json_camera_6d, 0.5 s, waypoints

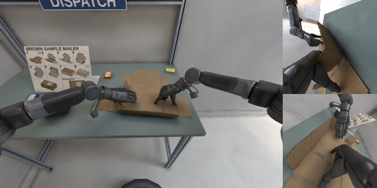R 136 55 650, -4 70 71, -100 -9 3, 74, tips 15 -17 119, 15 100 125, 6 43 75, -10 40 66, -21 38 60. L -98 36 657, 10 15 98, -99 -6 11, 96, tips 15 12 123, 21 -106 124, 4 -106 125, -13 -107 122, -28 -104 102. Base. Head -1 42. Camera 506, 0 -71 -70
{"right": {"position": [0.136, 0.055, 0.650], "rotation": [-0.081, 0.707, -0.702, -0.996, -0.089, 0.026], "gripper": 0.074, "thumb": [0.015, -0.017, 0.119], "index": [0.015, 0.100, 0.125], "middle": [0.006, 0.043, 0.075], "ring": [-0.010, 0.040, 0.066], "little": [-0.021, 0.038, 0.060]}, "left": {"position": [-0.098, 0.036, 0.657], "rotation": [-0.079, 0.986, -0.147, -0.992, -0.063, 0.108], "gripper": 0.096, "thumb": [0.015, 0.012, 0.123], "index": [0.021, -0.106, 0.124], "middle": [0.004, -0.106, 0.125], "ring": [-0.013, -0.107, 0.122], "little": [-0.028, -0.104, 0.102]}, "base": [0.000, 0.000, 0.000], "head": [-0.014, 0.735]}

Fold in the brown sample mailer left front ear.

{"right": {"position": [0.138, 0.069, 0.658], "rotation": [-0.073, 0.698, -0.712, -0.997, -0.052, 0.051], "gripper": 0.059, "thumb": [0.015, -0.015, 0.120], "index": [0.018, 0.091, 0.127], "middle": [0.006, 0.044, 0.075], "ring": [-0.010, 0.040, 0.066], "little": [-0.021, 0.038, 0.060]}, "left": {"position": [-0.095, 0.017, 0.681], "rotation": [-0.072, 0.997, -0.028, -0.992, -0.069, 0.108], "gripper": 0.096, "thumb": [0.015, 0.012, 0.123], "index": [0.020, -0.106, 0.123], "middle": [0.004, -0.107, 0.125], "ring": [-0.013, -0.107, 0.121], "little": [-0.028, -0.104, 0.103]}, "base": [0.000, 0.000, 0.000], "head": [-0.015, 0.734]}
